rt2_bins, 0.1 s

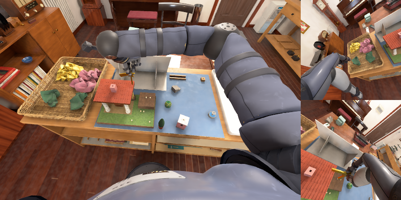R 549 -7 319, -1 -5 -100, 90 -44 1, 1, tips 15 37 124, 24 51 126, 6 55 125, -10 42 56, -22 42 51. L 398 463 464, 0 0 -100, -100 0 0, 96, tips 15 12 123, 21 -106 124, 4 -106 125, -13 -107 122, -28 -104 102. Base. Head -11 56. Camera 120 -14 706, 55 -11 -83, -20 -98 0

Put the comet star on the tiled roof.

0 131 143 128 128 128 128 255 128 128 128 128 128 128 128 128 128 128 128 128 128 128 128 128 128 128 128 128 128 0 128 128 128 128 128 128 128 128 128 128 128 128 128 128 128 128 128 128 128 128
